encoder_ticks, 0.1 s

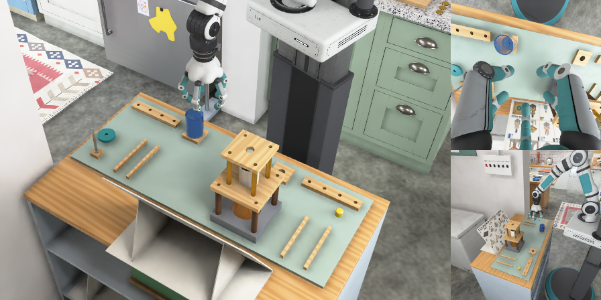R joints -8 20 121 1 39 -54, 498 62 244, 0 1 -100, 48 87 0, 72, tips 0 -46 147, 41 -13 147, 26 35 147, -26 35 146, -41 -13 147. Torso joints 878. Base. Camera 1360 1018 1333, -50 -50 -71, -72 69 2
1961,2271,3427,2057,2496,1434,72,0,-46,147,41,-13,147,26,35,147,-26,35,146,-41,-13,147,878,0,0,2048

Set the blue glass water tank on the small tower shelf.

2009,2277,3468,2051,2448,1308,72,0,-45,146,42,-13,147,26,36,147,-26,36,146,-42,-14,147,878,0,0,2048
